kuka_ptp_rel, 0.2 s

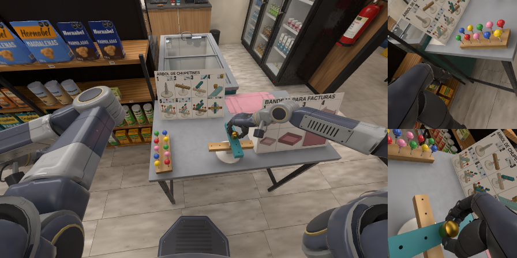R joints 60 88 -107 97 99 -39 -21, 488 -192 995, -1 0 -100, 63 78 -1, 23, tips 14 28 124, 24 66 126, 6 66 125, -10 40 59, -21 40 53. L joints 10 84 98 101 -61 -114 -142, 335 437 1023, -1 0 -100, -84 55 1, 96, tips 15 12 123, 21 -106 124, 4 -106 125, -13 -107 122, -28 -104 102. Torso joints 670. Base. Head 0 52. Camera 109 -1 1524, 61 0 -79, 0 -100 0

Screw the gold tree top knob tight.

R: PTP_REL {A1 -0.06, A2 3.77, A3 -2.19, A4 5.39, A5 -15.44, A6 3.33, A7 27.06}
R: GRIP(8.2)
R: SET_little({little_x -0.4, little_y 1.0, little_z -1.4})
L: PTP_REL {A1 -0.12, A2 0.78, A3 -0.93, A4 0.34, A5 -0.81, A6 -0.73, A7 0.28}
SET_torso({t1 -7.4})
